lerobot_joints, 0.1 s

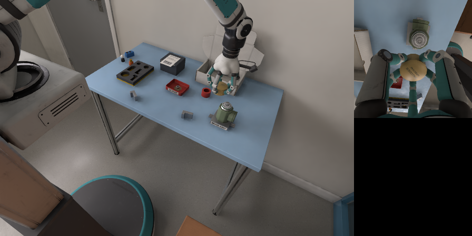R joints 37 55 76 0 49 -167, 577 -381 181, 0 1 -100, -65 76 1, 54, tips 0 -34 146, 34 -10 146, 21 29 146, -21 28 146, -33 -11 146. Torso joints 835. Base. Camera -86 -473 667, 62 27 -74, 44 -89 5
{"j1.pos": 36.6, "j2.pos": 55.3, "j3.pos": 76.1, "j4.pos": 0.4, "j5.pos": 48.9, "j6.pos": -167.2, "grip.pos": 34, "thumb_x.pos": 0.0, "thumb_y.pos": -34.3, "thumb_z.pos": 146.2, "index_x.pos": 33.6, "index_y.pos": -10.1, "index_z.pos": 146.1, "middle_x.pos": 20.6, "middle_y.pos": 28.8, "middle_z.pos": 146.5, "ring_x.pos": -20.8, "ring_y.pos": 28.3, "ring_z.pos": 146.2, "little_x.pos": -32.7, "little_y.pos": -10.6, "little_z.pos": 146.4, "t1.pos": 835.3, "forward.pos": 0.0, "left.pos": 0.0, "turn_left.pos": 0.0}

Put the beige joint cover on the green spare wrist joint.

{"j1.pos": 39.1, "j2.pos": 58.1, "j3.pos": 72.6, "j4.pos": 0.1, "j5.pos": 49.4, "j6.pos": -167.8, "grip.pos": 25, "thumb_x.pos": 0.0, "thumb_y.pos": -21.6, "thumb_z.pos": 141.0, "index_x.pos": 16.9, "index_y.pos": -5.0, "index_z.pos": 139.0, "middle_x.pos": 9.4, "middle_y.pos": 12.9, "middle_z.pos": 139.0, "ring_x.pos": -10.2, "ring_y.pos": 13.9, "ring_z.pos": 139.0, "little_x.pos": -15.2, "little_y.pos": -4.9, "little_z.pos": 139.1, "t1.pos": 835.3, "forward.pos": 0.0, "left.pos": 0.2, "turn_left.pos": 0.0}
